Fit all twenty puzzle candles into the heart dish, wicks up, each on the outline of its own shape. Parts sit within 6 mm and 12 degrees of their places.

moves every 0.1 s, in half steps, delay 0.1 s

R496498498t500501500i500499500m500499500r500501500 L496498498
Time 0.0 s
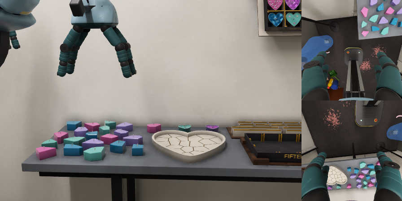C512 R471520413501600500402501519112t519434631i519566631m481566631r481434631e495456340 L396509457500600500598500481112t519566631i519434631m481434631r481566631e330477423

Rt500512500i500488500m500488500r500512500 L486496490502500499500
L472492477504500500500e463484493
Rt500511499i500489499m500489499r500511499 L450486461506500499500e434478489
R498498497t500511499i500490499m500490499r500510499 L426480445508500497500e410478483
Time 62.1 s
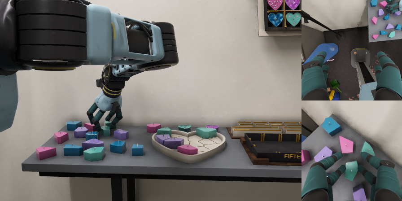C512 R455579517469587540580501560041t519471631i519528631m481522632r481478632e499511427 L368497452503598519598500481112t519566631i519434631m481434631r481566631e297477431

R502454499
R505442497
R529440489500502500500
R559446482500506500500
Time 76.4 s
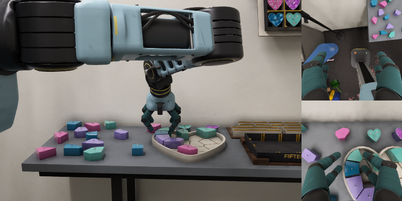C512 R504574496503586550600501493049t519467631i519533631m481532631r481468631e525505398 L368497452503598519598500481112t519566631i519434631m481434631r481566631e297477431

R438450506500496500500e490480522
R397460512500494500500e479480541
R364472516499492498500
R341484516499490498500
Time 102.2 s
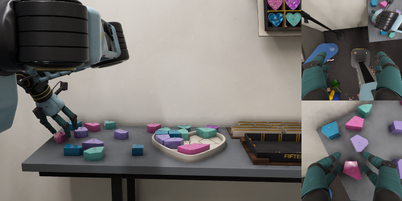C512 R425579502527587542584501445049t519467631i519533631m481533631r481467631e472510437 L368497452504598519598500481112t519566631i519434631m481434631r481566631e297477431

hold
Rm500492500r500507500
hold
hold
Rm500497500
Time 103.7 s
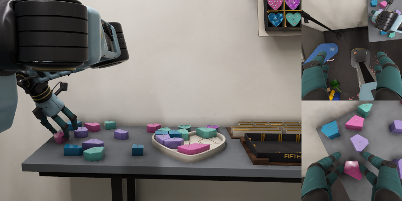C512 R425579502527587542584501445049t519467631i519533631m481526632r481474632e471510437 L368497452504598519598500481112t519566631i519434631m481434631r481566631e297477431

R503454501
R508442497
R530442488500494500500
R560448479500488500500
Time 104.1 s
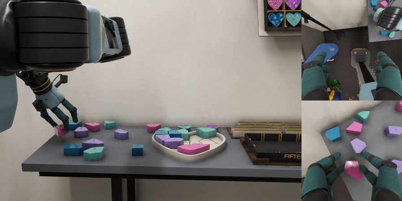C512 R426572502527587542584501446049t519467631i519533631m481526632r481474632e473507437 L367497452504598519598500480112t519566631i519434631m481434631r481566631e297477431

R599464469500480500500
R626478464500474500500e634468447
R647488460500470500500
R660492458498468501500
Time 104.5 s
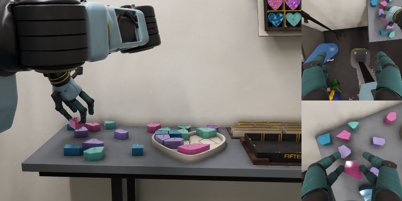C512 R442566498521586546590501456049t519467631i519533631m481526632r481474632e490502432 L368497452504598519598500480112t519566631i519434631m481434631r481566631e298477431

R662494454497468499500
R664496453497468499500
R664498453499468498500
R663500455500466500500e588498365
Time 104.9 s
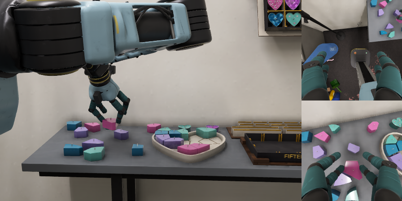C512 R469565491512587549597501474049t519467631i519533631m481526632r481474632e514499415 L368497452504598519598500480112t519566631i519434631m481434631r481566631e298477431

R663500455500466500500
R661500457500468500500
R661500457500468500500
R661500457499468498500
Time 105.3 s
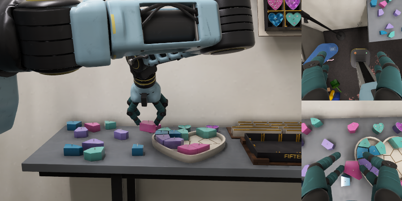C512 R497565484502586550600501494049t519467631i519533631m481526632r481474632e527500392 L368497452504598519598500480112t519566631i519434631m481434631r481566631e297477431

R654502456499468498500
R643504461500470500500
R614508467502476499500
R583512474502482499500
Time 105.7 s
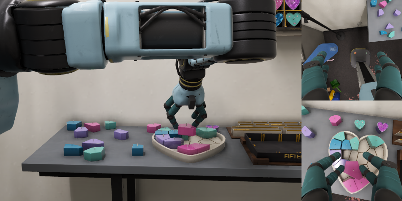C512 R523566477492587549599502512049t519467631i519533631m481526632r481474632e531502377 L368497452503598519598500480112t519566631i519434631m481434631r481566631e298477431

R547510485
R521504492
hold
hold
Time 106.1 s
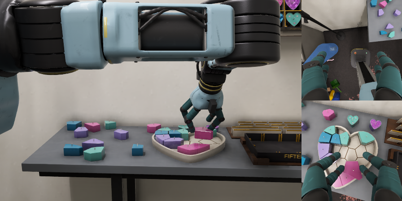C512 R531568475490586549598502518049t519467631i519533631m481526632r481474632e531503374 L368497452503598519598500481112t519566631i519434631m481434631r481566631e298477431

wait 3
R497498499
R493498500
hold
R494498499500498500500
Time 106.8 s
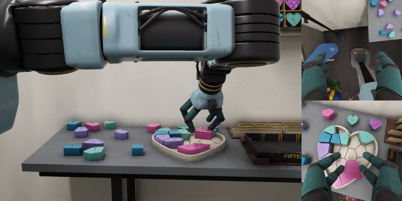C512 R531568475490586549598501518049t519467631i519533631m481526632r481474632e531503373 L368497452503598519598500481112t519566631i519434631m481434631r481566631e298477431

hold
hold
hold
R496506498
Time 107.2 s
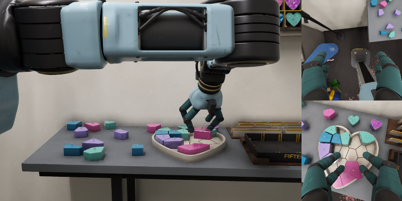C512 R530568475490586549598501519049t519467631i519533631m481526632r481474632e531503374 L368497452503598519598500481112t519566631i519434631m481434631r481566631e298477431

R496514498500498500500
R496518498
R499516498
R499516498
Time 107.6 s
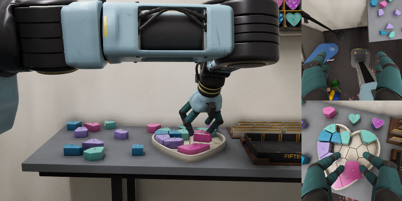C512 R530570475489586549598501519049t519467631i519533631m481526632r481474632e531504374 L368497452503598519598500481112t519566631i519434631m481434631r481566631e298477431

R498516497
R498520497
R499522498
R501522497
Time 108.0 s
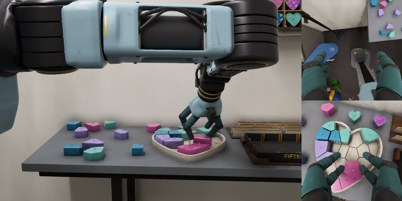C512 R530574475489586549598501520049t519467631i519533631m481526632r481474632e531504375 L368497452503598519598500481112t519566631i519434631m481434631r481566631e298477431

R500518496
R500510496
hold
hold
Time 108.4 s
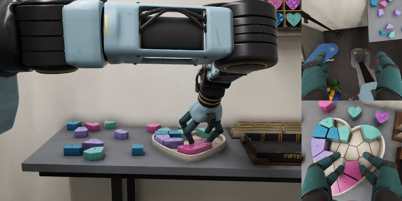C512 R530577474489586549598501520049t519467631i519533631m481526632r481474632e531505375 L368497452503598519598500481112t519566631i519434631m481434631r481566631e298477431

hold
R499500498m500510500r500490500
Rm500513500r500487500
Rm500513500r500487500
Rm500505499r500495499
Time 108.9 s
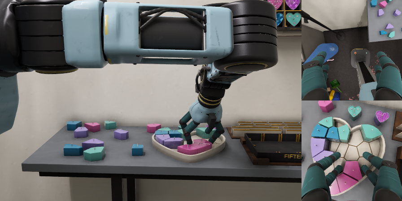C512 R530577474489587549598501519049t519467631i519533631m481535632r481466632e531505375 L368497452503598519598500481112t519566631i519434631m481434631r481566631e298477431

Rm500498499r500502499
Rm500495499r500505499
Rr500504500
hold
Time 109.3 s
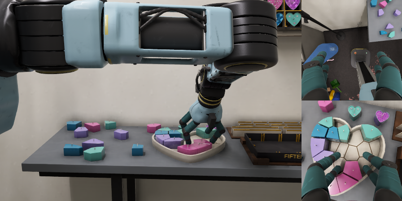C512 R530577474489587549598501519049t519467631i519533631m481536631r481465631e531505375 L368497452503598519598500481112t519566631i519434631m481434631r481566631e298477431

hold
R498488497m500499500
R498476497e502490496
R499462498
R494456501500498500500
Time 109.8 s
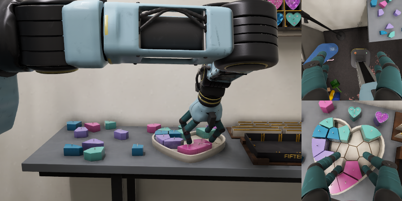C512 R530575474489586549598501519049t519467631i519533631m481533631r481467631e531504375 L368497452503598519598500480112t519566631i519434631m481434631r481566631e298477431

R472450515500492500500
R441450530500482500500
R403458553500470500500
R377470567500462500500
